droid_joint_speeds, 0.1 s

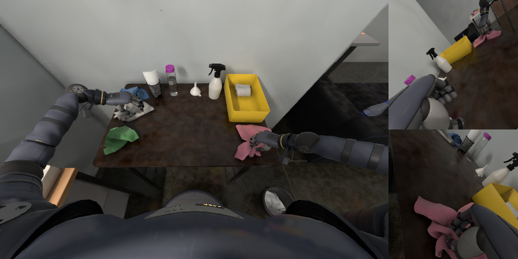R joints 81 82 -122 118 65 -18 3, 391 -308 706, 0 1 -100, 74 67 1, 6, tips 15 40 122, 21 61 125, 4 60 124, -12 58 122, -27 59 109. L joints 32 52 -27 82 107 -70 -68, 545 291 803, 10 -30 -95, -33 89 -32, 40, tips 15 -19 124, 21 -75 126, 4 -75 126, -13 -75 121, -27 -77 109. Torso joints 603. Base. Head 0 57. Camera 119 1 1301, 54 0 -84, 0 -100 0

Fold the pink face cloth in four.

[0.05, 0.07, 0.14, 0.16, -0.25, -0.26, 0.32, 1.00, 0.000, 0.000, 0.000, 0.000, 0.000, 0.000, 0.000, 0.000, 0.000, 0.000, 0.000, 0.000, 0.000, 0.000, 0.000, -0.01, 0.00, 0.00, 0.00, 0.01, 0.00, -0.01, 0.58, 0.000, 0.000, 0.000, 0.000, 0.000, 0.000, 0.000, 0.000, 0.000, 0.000, 0.000, 0.000, 0.000, 0.000, 0.000, 0.000, 0.000, 0.000, 0.00, 0.00, 0.00]
